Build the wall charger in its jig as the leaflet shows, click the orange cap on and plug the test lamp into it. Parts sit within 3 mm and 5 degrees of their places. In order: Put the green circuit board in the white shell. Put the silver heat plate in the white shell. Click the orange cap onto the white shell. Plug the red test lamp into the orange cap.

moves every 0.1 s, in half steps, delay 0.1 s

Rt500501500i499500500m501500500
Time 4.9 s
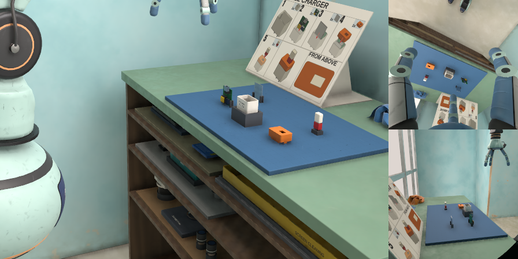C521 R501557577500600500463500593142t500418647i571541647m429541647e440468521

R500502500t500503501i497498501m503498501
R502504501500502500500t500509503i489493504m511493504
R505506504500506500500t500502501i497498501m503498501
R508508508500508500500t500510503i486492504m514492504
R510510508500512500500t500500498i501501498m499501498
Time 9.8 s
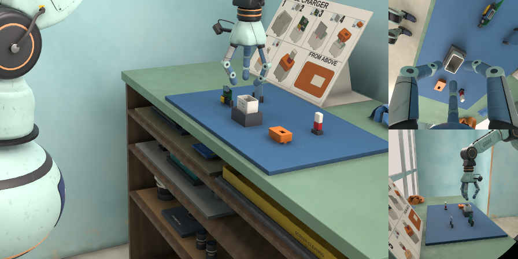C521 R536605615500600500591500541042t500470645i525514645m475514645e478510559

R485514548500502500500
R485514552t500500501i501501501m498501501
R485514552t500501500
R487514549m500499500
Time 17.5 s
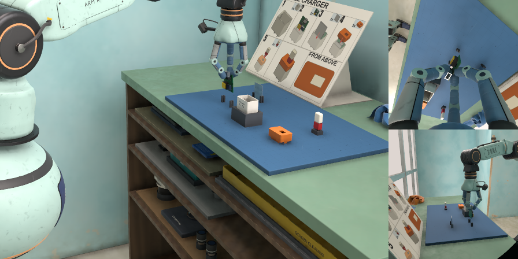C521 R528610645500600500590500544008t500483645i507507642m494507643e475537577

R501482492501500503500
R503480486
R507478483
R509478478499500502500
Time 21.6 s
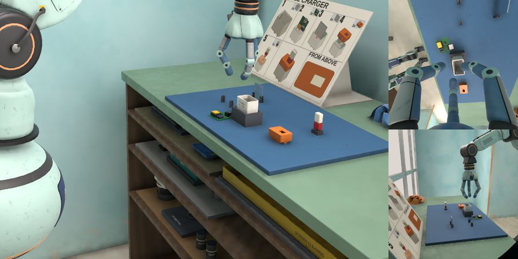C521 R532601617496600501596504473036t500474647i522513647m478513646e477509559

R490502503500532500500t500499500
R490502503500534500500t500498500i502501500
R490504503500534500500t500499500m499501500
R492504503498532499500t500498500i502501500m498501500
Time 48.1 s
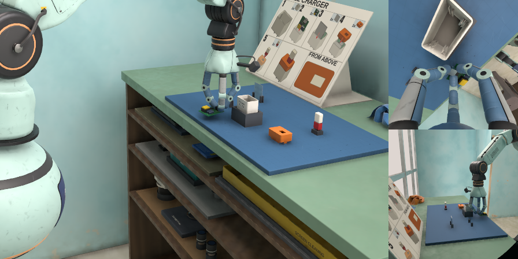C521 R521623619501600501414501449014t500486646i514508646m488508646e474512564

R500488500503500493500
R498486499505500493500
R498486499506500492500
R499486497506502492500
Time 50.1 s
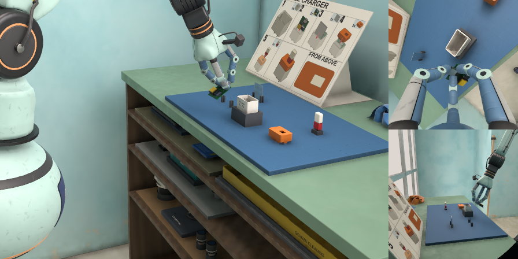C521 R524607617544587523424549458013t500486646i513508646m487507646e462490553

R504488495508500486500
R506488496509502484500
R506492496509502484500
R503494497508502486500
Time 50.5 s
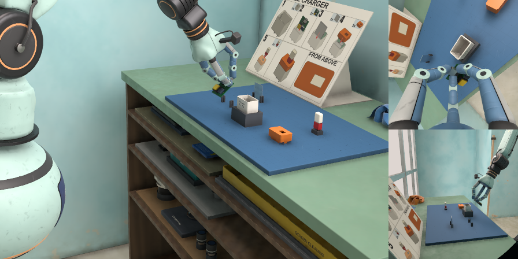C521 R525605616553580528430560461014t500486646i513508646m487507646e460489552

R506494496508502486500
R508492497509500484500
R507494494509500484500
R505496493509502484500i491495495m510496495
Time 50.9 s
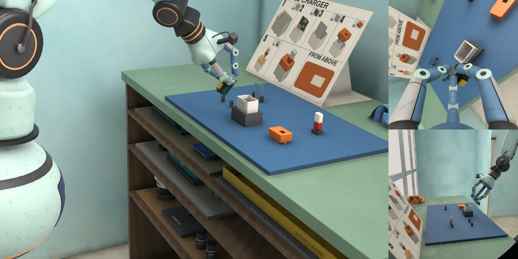C521 R527603615562572532437570466014t500486646i513508646m487507646e460488552

R505496493509502484500
R506494496508500486500
R506496496508500486500
R507496494508502486500
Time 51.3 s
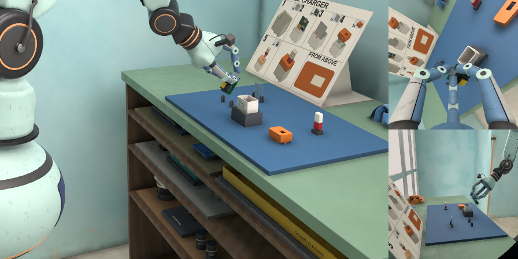C521 R528602614570562536445578471013t500486646i513507646m487507646e460489553

R507498494508502486500
R506498496508500486500
R507500494508500486500
R509500495508502486500
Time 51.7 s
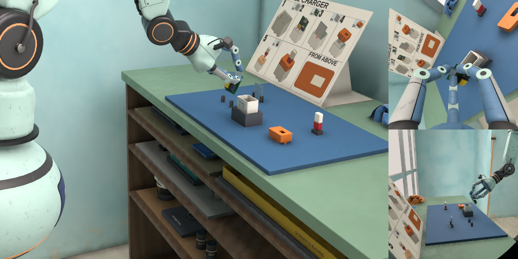C521 R530601613576552539454585476013t500486646i513507646m487507646e462491554

R509500495508502486500
R508500497506500485500
R507502494505500487500
R507502494507502488500
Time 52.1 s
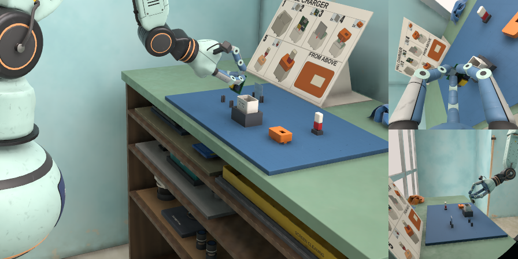C521 R532601612581542541462591481014t500486646i513507646m487507646e464495557

R507502494507502488500
R506504496507500488500
R507502494506500490500
R507502494505500489500
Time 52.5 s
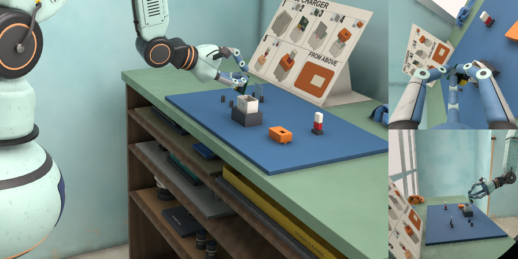C521 R533601611584533542470594486014t500486646i513507646m487507646e467499559

R506502496506502490500
R505502498506502490500
R505504498504500491500
R507504499504500491500
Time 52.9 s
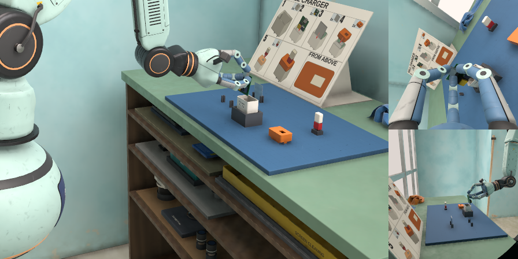C521 R535601610587525543477597490014t500486646i513507646m487507646e469503561

R507504499506500492500
R504504500505500493500
R503504499502500494500
R503502497502502494500
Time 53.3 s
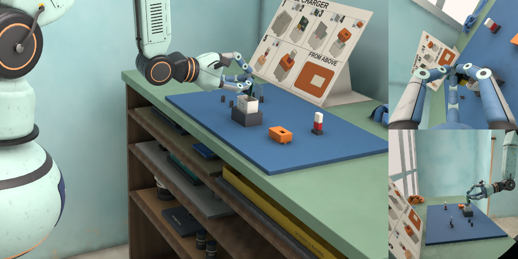C521 R536602610588519544482598493014t500486646i513507646m487507646e471506563

R505502498504502495500
R503502499504500495500
R503502499502500496500
R503500499502500496500
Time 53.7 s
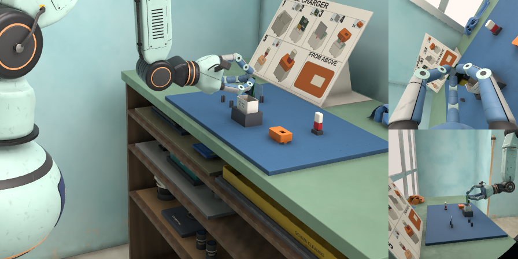C521 R537602610589515543486599495013t500486646i513507646m487507646e472509564

R503500499
R503500499
hold
hold
hold
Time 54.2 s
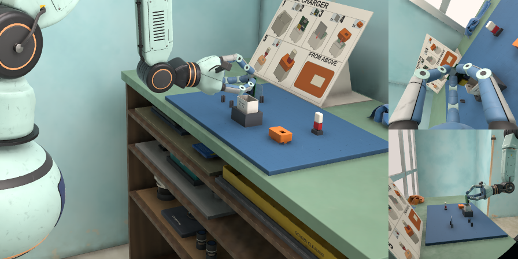C521 R537602610589514543487599495014t500486646i513507646m487507646e472509564

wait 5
R501502498
R501504498501498498500
R500504500t500506498i490497496
R498504499501498498500
R498504499
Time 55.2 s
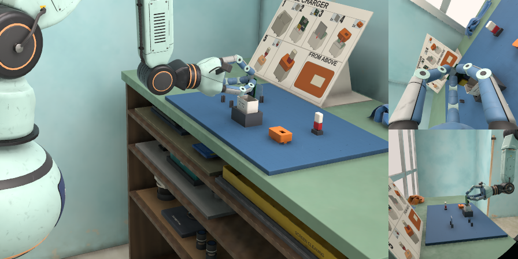C521 R537603609589513545488599496013t500486646i514508646m487507646e473510564

R500504500501498498500
R499504502502498496500
R499504502
R501504503501498498500
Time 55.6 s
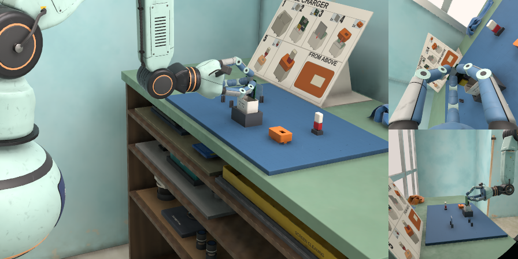C521 R537604610588511546490599496013t500487646i514508646m487507646e474512565

hold
R500502500
R500502500
hold
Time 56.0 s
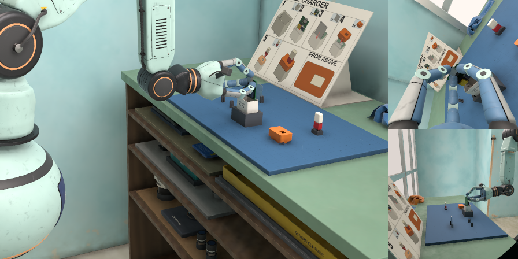C521 R537605610588510546490599496013t500487646i514508646m487507646e475513565

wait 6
Ri489495495
hold
hold
R500500500499502497500
R502502501
R502504501
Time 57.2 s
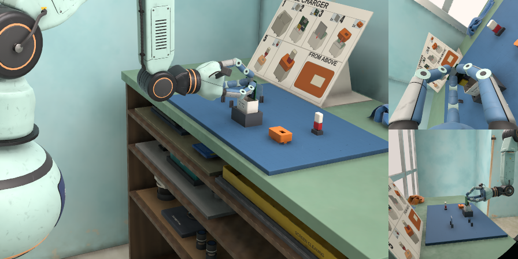C521 R537605610589509546491600496013t500487647i514508646m487507646e475514566

R503504499
R501504498
R501504498
R500504500m509497496
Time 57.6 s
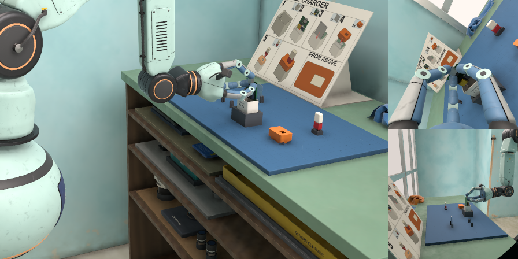C521 R538606610589509546491600496013t500486647i514508646m487507646e475514566

hold
R498502499
hold
hold
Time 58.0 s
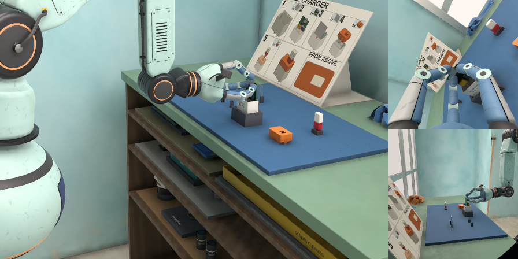C521 R538606610589509546491600496013t500486647i513508646m487508647e475515566

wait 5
R502500501
hold
R500502500
R497504501500502500500
R497504501
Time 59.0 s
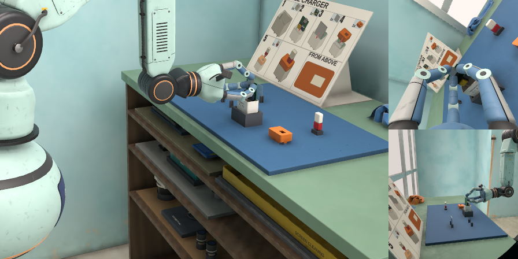C521 R538606610589509545491600496013t500486647i513508646m487508647e475515566

R499504502
hold
R500504500501500498500
R500504500
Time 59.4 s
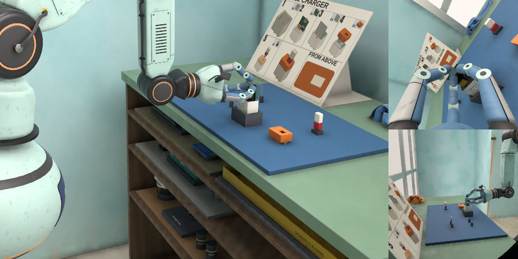C521 R537607610589509545492600496013t500486647i513508646m487508647e475516567

R500504500
hold
hold
hold
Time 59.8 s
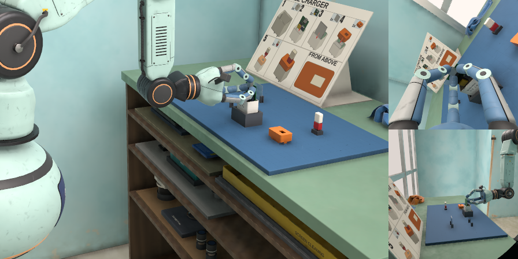C521 R537608610589509545492600496013t500486647i513508646m487508647e476517567

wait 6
R500502500
hold
R500502500
R500504500
R500506500
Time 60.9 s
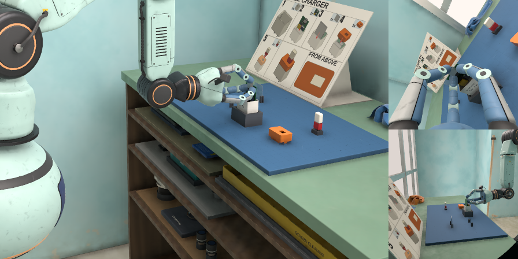C521 R537609610589509545492600496013t500486647i513508646m487508647e476518567

R500506500
R500506500
R501506498
R501504498
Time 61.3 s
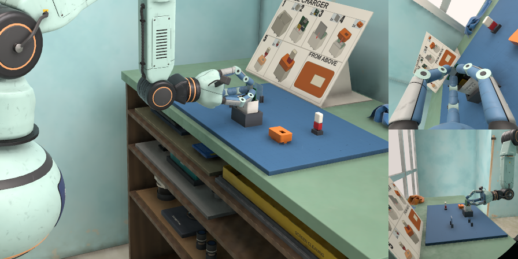C521 R537610610589509545492600496013t500486647i513508646m487508647e476519568

R500502500
hold
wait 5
Rt500503498i494498497m504498498
Rt500501500i499500500m501500500
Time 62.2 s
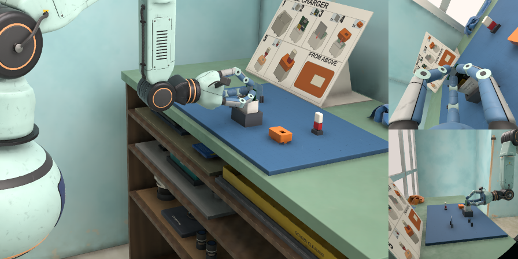C521 R537610610589509545492600496014t500486647i513508646m487508647e476519568

Rt500498500i502501500m498501500
Rt500498500
hold
Rt500499500
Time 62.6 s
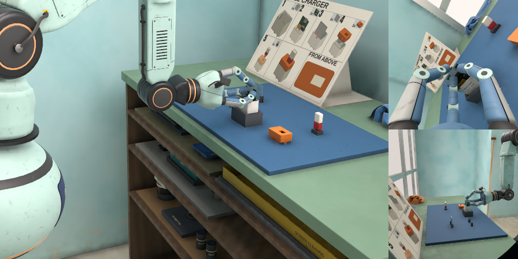C521 R537610610589509545492600496018t500484647i515509647m485509647e476519568

Rt500497500i502501500m498501500
hold
Rt500498500
Rt500499500i499500500
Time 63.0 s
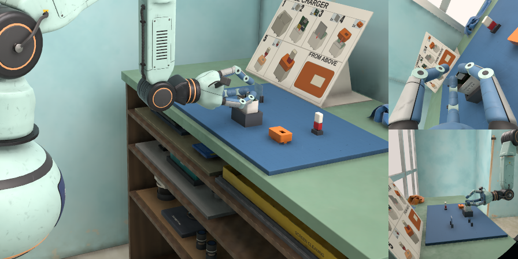C521 R537610610589509545492600496022t500482647i517510647m484510647e476519568

Rt500497500i501501500m498501500
hold
hold
Ri501500500
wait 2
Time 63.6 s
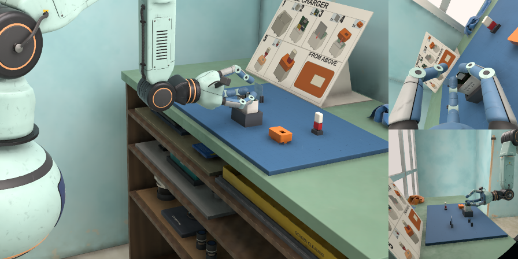C521 R537610610589509545492600496026t500479647i518510647m482511647e476519568

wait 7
R501500503499500502500
R499496502498500504500
R498492499498500504500
R498492499498500506500
R500492500497500507500
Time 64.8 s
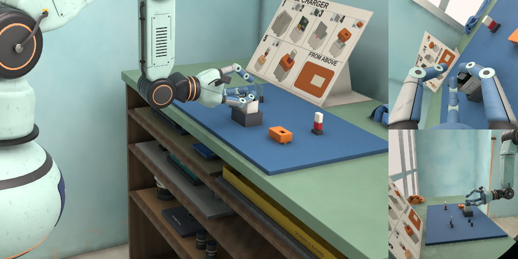C521 R537609610589511545490599495026t500479647i518510647m482511647e475516567

R501486503497500507500
R499486502494502508500
R499486502494500510500
R497488501495500513500
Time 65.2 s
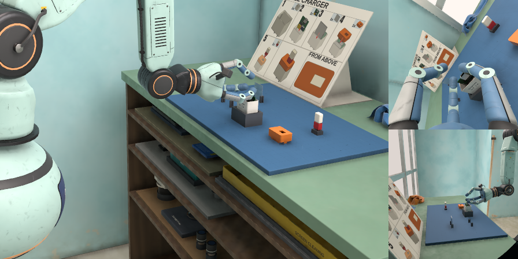C521 R537607610588518544483598492026t500479647i518510647m482511647e473510564

R498488504495500513500
R497486507493500512500
R497486507492500514500
R497484507493500517500
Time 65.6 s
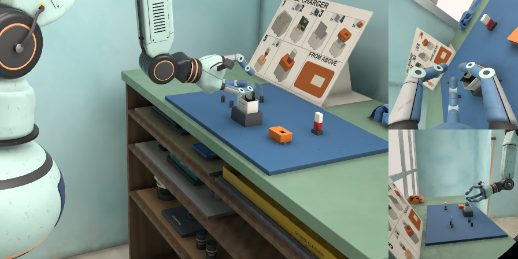C521 R537604611586529543474596488026t500479647i518510647m482511647e469503561

R496484509493500517500
R495486511491500516500
R495488513491500516500
R493488512491500518500
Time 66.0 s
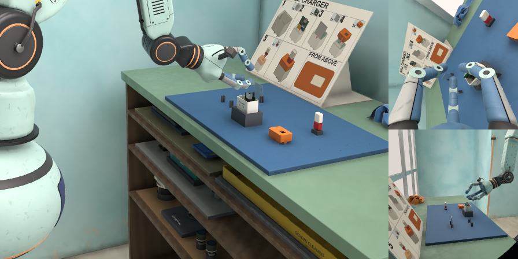C521 R536602613582541541463591482026t500479647i518510647m482511647e465496557

R492488514490500520500
R491488516490500520500
R491492518491500518500
R492492520491500518500
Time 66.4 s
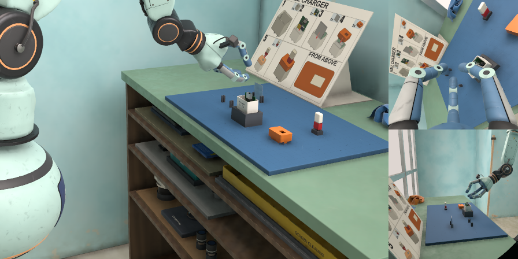C521 R533599617575555537451584476026t500479647i518510647m482511647e462491554

R490494520490500520500
R490494520491500522500
R490494520492500520500
R490496520490500520500
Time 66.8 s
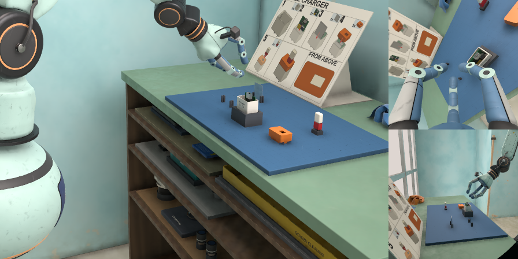C521 R531598621566568533439573471026t500479647i518510647m482511647e460489554

R489498521490500520500
R488500523490500520500
R490502524490500520500
R490504524489500521500
